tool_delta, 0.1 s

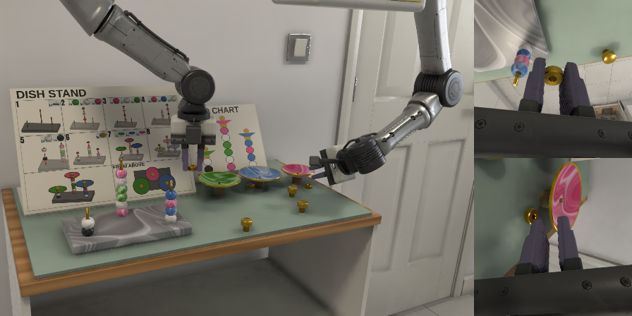R 244 415 1277, -53 50 68, -30 -87 40, 14. L -80 331 1029, 0 100 0, 100 0 8, 20. Base. Camera 1304, 2 29 96, 100 -5 0

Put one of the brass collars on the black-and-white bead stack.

R500500500 L472449495500500510481 B500500500
